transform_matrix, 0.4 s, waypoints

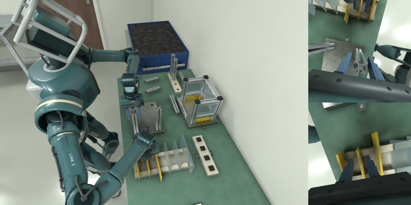R 345 -288 54, 0 14 -99, 100 0 0, 32. L 317 -112 164, 0 -23 -97, -100 1 0, 43. Base. Camera 302 -679 857, 14 67 -73, 98 -21 0
right matrix: 0.003 1.000 0.003 0.345 0.990 -0.004 0.141 -0.288 0.141 0.003 -0.990 0.054; gripper: 0.032
left matrix: -0.010 -1.000 -0.001 0.317 -0.972 0.010 -0.235 -0.112 0.235 -0.001 -0.972 0.164; gripper: 0.043
base: 0.000 0.000 0.000

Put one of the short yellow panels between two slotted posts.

right matrix: 0.003 1.000 0.004 0.345 0.990 -0.004 0.141 -0.289 0.141 0.004 -0.990 0.054; gripper: 0.001
left matrix: -0.004 -1.000 0.000 0.317 -0.972 0.003 -0.234 -0.112 0.234 -0.001 -0.972 0.164
base: -0.001 0.000 0.000
